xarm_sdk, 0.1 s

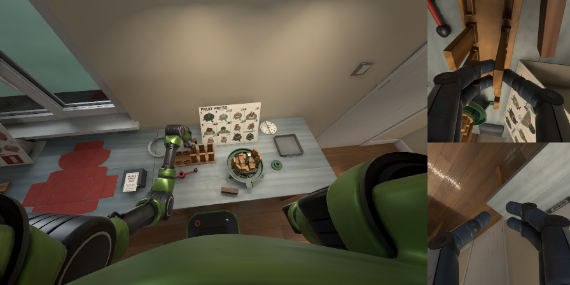R 150 -701 313, 14 -11 -98, 64 77 0, 19, tips 0 -19 145, 12 18 146, -12 18 146. L 588 87 139, -8 -26 -96, 100 -1 -8, 6, tips 0 11 144, 12 -12 146, -12 -12 146. Base. Head -6 59. Camera 100 -9 950, 51 -5 -86, -10 -99 0
right.set_servo_cartesian([149.7, -701.2, 313.2, 179.9, 10.1, 139.9])
right.set_gripper_position(129)
right.move_thumb(0.0, -18.7, 145.2)
right.move_index(11.5, 17.5, 146.1)
right.move_middle(-11.5, 17.6, 146.2)
left.set_servo_cartesian([588.3, 87.1, 139.2, -175.0, 15.2, 90.8])
left.set_gripper_position(41)
left.move_thumb(0.0, 11.3, 144.2)
left.move_index(11.5, -11.7, 146.1)
left.move_middle(-11.5, -12.1, 145.8)
base.move(0.0, 0.0, 0.0)
head.move(-5.8, 59.0)

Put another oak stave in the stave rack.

right.set_servo_cartesian([149.7, -701.0, 313.4, 179.9, 10.1, 139.9])
right.set_gripper_position(130)
right.move_thumb(0.0, -18.3, 145.1)
right.move_index(11.5, 17.6, 146.1)
right.move_middle(-11.5, 17.4, 146.1)
left.set_servo_cartesian([589.4, 86.1, 134.5, -175.3, 15.2, 90.7])
left.set_gripper_position(0)
left.move_thumb(0.0, -5.8, 136.1)
left.move_index(11.5, 3.6, 138.9)
left.move_middle(-11.5, 2.1, 139.5)
base.move(0.1, -0.1, 0.0)
